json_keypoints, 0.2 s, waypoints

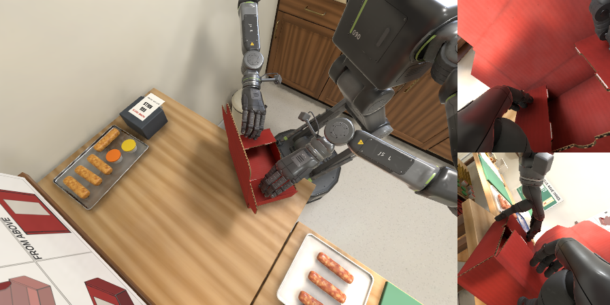R 481 85 945, 39 41 -82, 5 88 47, 48, tips 15 17 125, 21 81 126, 4 77 125, -12 77 121, -27 79 109. L 465 271 923, 26 13 -96, -95 -11 -28, 96, tips 15 12 123, 21 -106 124, 4 -105 126, -12 -107 121, -28 -105 102. Base. Camera 682 444 1539, -15 -45 -88, -94 34 -1
{"right": {"points": [433.2, 35.0, 1043.4, 479.1, 54.8, 929.2, 482.1, 114.5, 960.8], "thumb": [15.5, 16.7, 124.9], "index": [21.1, 81.1, 125.5], "middle": [4.1, 77.3, 124.9], "ring": [-12.1, 76.9, 121.2], "little": [-27.2, 79.4, 109.5]}, "left": {"points": [433.9, 255.8, 1038.0, 410.1, 264.4, 907.1, 520.8, 277.5, 939.3], "thumb": [15.2, 11.8, 122.8], "index": [21.2, -106.2, 124.0], "middle": [4.1, -105.4, 125.5], "ring": [-12.4, -107.2, 121.2], "little": [-27.8, -104.8, 102.0]}, "base": [0.0, 0.0, 0.000]}

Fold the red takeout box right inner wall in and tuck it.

{"right": {"points": [437.2, 37.1, 1018.7, 486.3, 55.6, 905.8, 485.8, 115.2, 934.8], "thumb": [15.3, 16.2, 124.9], "index": [21.1, 77.2, 125.6], "ring": [-12.1, 76.2, 121.2], "little": [-27.1, 79.5, 109.5]}, "left": {"points": [436.5, 256.4, 1031.3, 408.3, 263.8, 901.2, 520.0, 276.9, 929.4], "thumb": [15.4, 11.7, 123.5], "index": [21.3, -106.4, 124.3], "middle": [5.6, -98.5, 127.2], "ring": [-12.4, -106.7, 121.6], "little": [-27.7, -104.3, 102.4]}}
